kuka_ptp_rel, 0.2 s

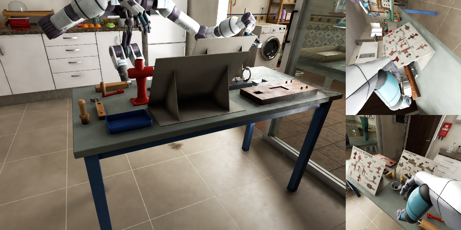R joints 70 64 -24 133 72 -85 61, 587 -232 1083, -8 34 -94, 100 0 -8, 46, tips 22 25 153, 34 91 155, 9 91 155. L joints 57 48 -2 82 91 -65 -115, 853 513 970, 84 1 -55, -2 100 -1, 32, tips 21 -21 153, 22 -91 154, 9 -56 79. Torso joints 428. Base. Camera 1723 -895 1230, -70 54 -47, 61 79 1

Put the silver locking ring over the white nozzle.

R: GRIP(46.0)
L: PTP_REL {A1 -1.92, A2 2.10, A3 1.05, A4 6.76, A5 -1.84, A6 1.13, A7 13.02}
L: GRIP(17.3)
